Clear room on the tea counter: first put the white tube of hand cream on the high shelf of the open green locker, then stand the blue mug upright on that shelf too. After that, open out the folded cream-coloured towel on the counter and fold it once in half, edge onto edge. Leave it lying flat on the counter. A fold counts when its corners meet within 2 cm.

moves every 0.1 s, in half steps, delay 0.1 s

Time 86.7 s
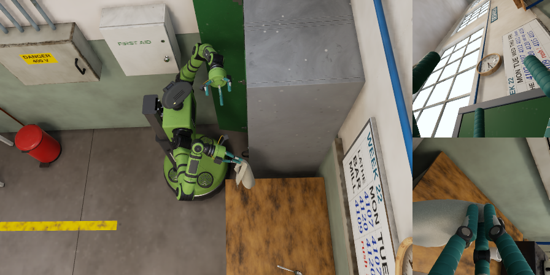C566 R490937403589541478539409490009e417962370 L474852448507483402510598483102e446907552

hold
hold
hold
hold
hold
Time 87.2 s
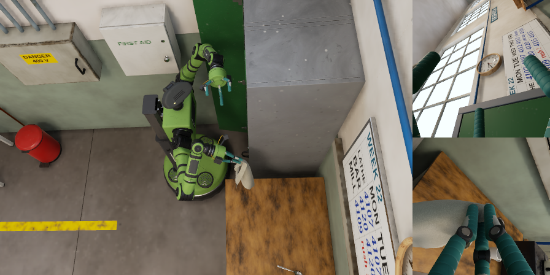C566 R490937403589541478539409490009e417962370 L474852448507483402509598483102e446907552

hold
hold
hold
hold
hold
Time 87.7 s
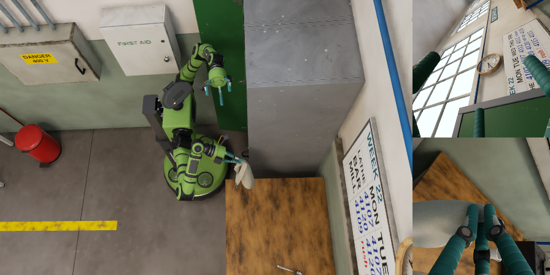C566 R490937403589541478539409490009e417962370 L474852448507483402509598483102e446907552

hold
hold
hold
hold
L504502501492498500494
L508502500483496500483
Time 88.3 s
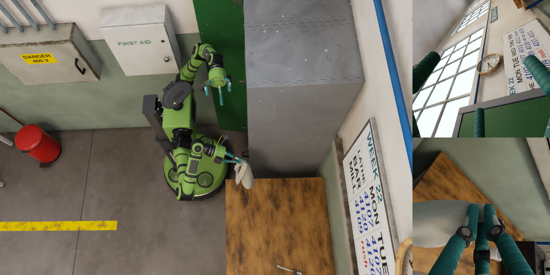C566 R490937403589541478539409490009e417962370 L474852448507483402510598483102e446907552

L516504501470494502500
L521506501460492504480
L524510504455492504500
L526516505449490504485
L526530505449490504500
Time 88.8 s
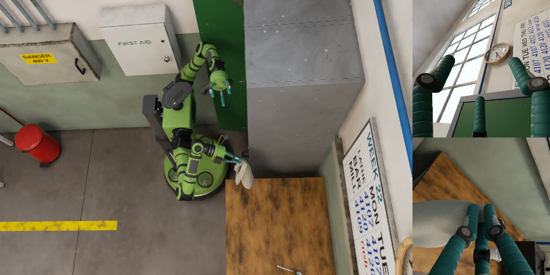C566 R490937403589541478539409490009e417962370 L476853448511465407509594466073e452911556

L527550504449490504500
L524578504449490504500
L523606502452492504500
L517626502456494503500
L513638501462496502500
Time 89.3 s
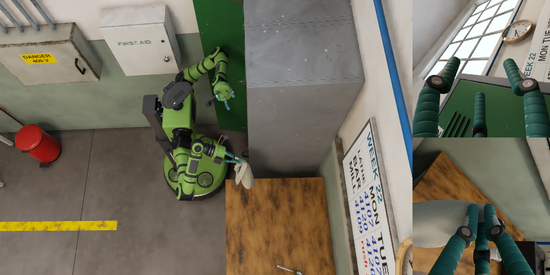C566 R490937403589541478539409490009e417962370 L481863448518438424510578439060e471928555

L508644500468496502500
L506648497473498502500
L506650494480498503500
L504652490485498505500
L504654487487500505500
